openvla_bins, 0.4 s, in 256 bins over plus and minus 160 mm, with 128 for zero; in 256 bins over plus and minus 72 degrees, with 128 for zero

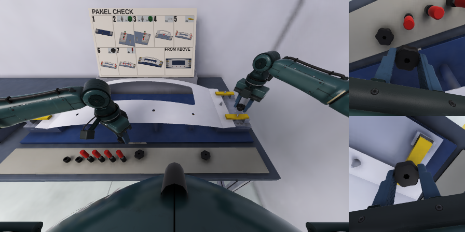R 315 -43 552, 0 70 72, 66 54 -52, 35. L -202 86 459, 1 70 72, -84 -38 38, 35. Base. Head 0 46. Camera 493, 0 -70 -72

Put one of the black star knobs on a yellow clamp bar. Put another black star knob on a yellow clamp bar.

159 80 162 128 108 107 0 71 121 130 127 86 85 0 128 128 128 128 128
